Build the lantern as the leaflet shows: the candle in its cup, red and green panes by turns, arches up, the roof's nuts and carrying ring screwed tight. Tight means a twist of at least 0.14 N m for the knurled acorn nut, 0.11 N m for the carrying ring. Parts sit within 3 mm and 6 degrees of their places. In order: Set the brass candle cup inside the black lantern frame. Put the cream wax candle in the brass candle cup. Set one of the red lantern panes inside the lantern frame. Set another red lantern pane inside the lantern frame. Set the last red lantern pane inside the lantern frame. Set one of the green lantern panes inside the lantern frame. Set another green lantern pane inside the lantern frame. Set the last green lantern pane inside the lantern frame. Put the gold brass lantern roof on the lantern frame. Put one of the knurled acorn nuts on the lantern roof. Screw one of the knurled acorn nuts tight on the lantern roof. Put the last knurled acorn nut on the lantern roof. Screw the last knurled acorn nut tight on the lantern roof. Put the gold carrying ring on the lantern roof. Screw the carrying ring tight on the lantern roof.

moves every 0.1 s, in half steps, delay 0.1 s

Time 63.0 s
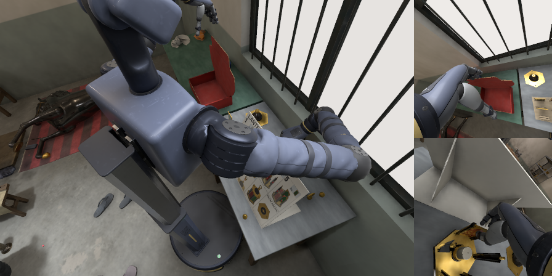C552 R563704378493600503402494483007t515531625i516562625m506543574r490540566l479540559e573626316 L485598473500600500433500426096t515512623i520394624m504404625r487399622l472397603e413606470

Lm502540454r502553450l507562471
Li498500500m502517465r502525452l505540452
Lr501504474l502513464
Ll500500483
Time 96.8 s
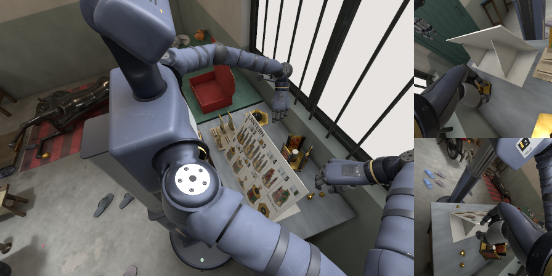C552 R567655311496600506407494536007t515531625i516562625m506543574r490540566l479539560e544606243 L553690418498600491530509595010t515471624i515435625m506456575r490460566l478461560e492621458

L407502555504568501500e475482525
L402502552504562501500e465474534
L398502549502556502500
L395506544502548502500
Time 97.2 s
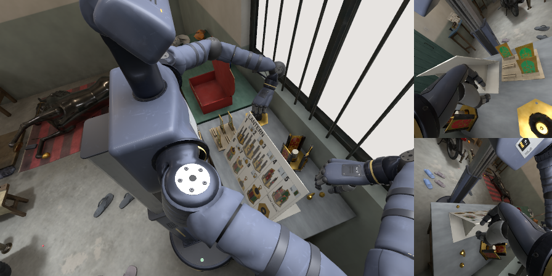C552 R567655311496600506407494536007t515531625i516562625m506543574r490540566l479539560e544606243 L534690430496600494571507570010t515471624i515435625m506456575r490460566l478461560e486617464

L396508540502538502500
L402510540502526502500
L414514540502516500500
L439520531
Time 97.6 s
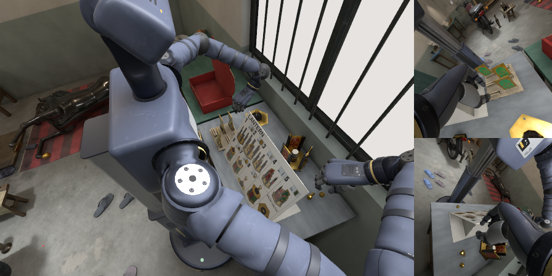C552 R567655311495600506407494536007t515531625i516562625m506543574r490540566l479539560e544606243 L512692439494600496588507547010t515471624i515435625m506456575r490460566l478461560e472614471

L462522519
L484514509500500502500
hold
hold
